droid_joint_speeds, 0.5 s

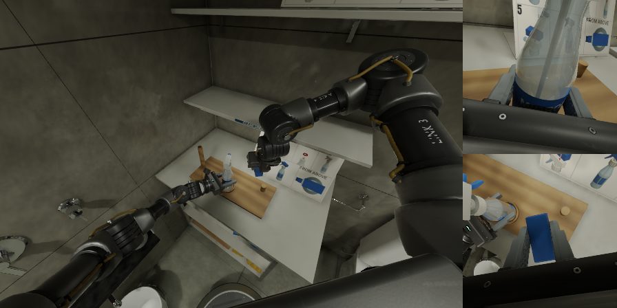R joints 108 27 -119 122 -67 -21 9, 526 -207 1104, 42 -3 -91, -10 -99 -1, 29. L joints 44 6 -70 50 -15 24 -144, 616 -111 940, 32 -93 -17, -95 -32 0, 56. Torso joints 889. Base. Head -11 44. Camera 131 -17 1589, 71 -14 -69, -19 -98 0

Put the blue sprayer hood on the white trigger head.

[0.03, -0.60, -0.09, -0.67, -0.10, 0.30, 0.55, 0.99, 0.00, 0.00, 0.00, 0.00, 0.00, -0.01, 0.00, 0.57, 0.001, 0.000, 0.000, 0.000, 0.00, 0.00]
